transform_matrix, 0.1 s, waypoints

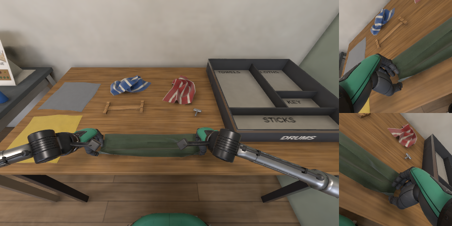R 378 -120 45, -4 0 -100, 100 0 -4, 24, tips 15 27 124, 21 66 126, 4 66 125, -12 67 122, -27 69 110. L 377 282 42, -4 0 -100, -100 0 4, 24, tips 15 -27 125, 21 -66 125, 4 -66 125, -13 -67 122, -27 -69 109. Base. Head 0 43. Camera 120 0 536, 67 0 -74, 0 -100 0
right matrix: 0.000 0.999 -0.039 0.378 1.000 0.000 0.004 -0.120 0.004 -0.039 -0.999 0.045; gripper: 0.024; thumb: 0.015 0.027 0.124; index: 0.021 0.066 0.126; middle: 0.004 0.066 0.125; ring: -0.012 0.067 0.122; little: -0.027 0.069 0.110
left matrix: -0.001 -0.999 -0.038 0.377 -1.000 0.001 -0.003 0.282 0.003 0.038 -0.999 0.042; gripper: 0.024; thumb: 0.015 -0.027 0.125; index: 0.021 -0.066 0.125; middle: 0.004 -0.066 0.125; ring: -0.013 -0.067 0.122; little: -0.027 -0.069 0.109
base: 0.000 0.000 0.000
head: -0.001 0.749

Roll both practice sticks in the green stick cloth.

right matrix: -0.001 0.999 -0.044 0.377 1.000 0.001 0.002 -0.121 0.002 -0.044 -0.999 0.045; middle: 0.004 0.067 0.125; little: -0.028 0.069 0.110
left matrix: 0.000 -0.999 -0.043 0.376 -1.000 0.000 -0.001 0.283 0.001 0.043 -0.999 0.042; little: -0.028 -0.069 0.109
base: 0.000 -0.001 0.000
head: 0.004 0.749
